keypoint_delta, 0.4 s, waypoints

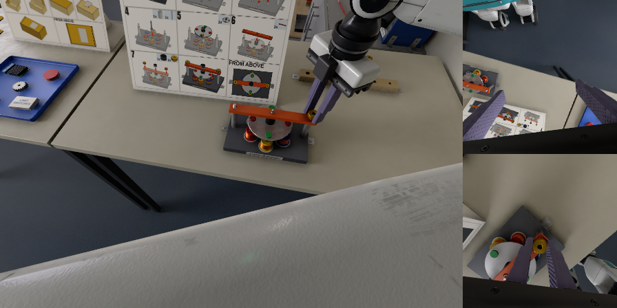R 201 393 341, 0 100 0, 42 0 -91, 25. L -261 26 207, 0 100 0, -97 0 -24, 128. Base. Head -14 60. Camera 509, 0 87 50, 100 0 0

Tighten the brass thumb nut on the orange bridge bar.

R500499499528500478472500522 L500501500 B500500500
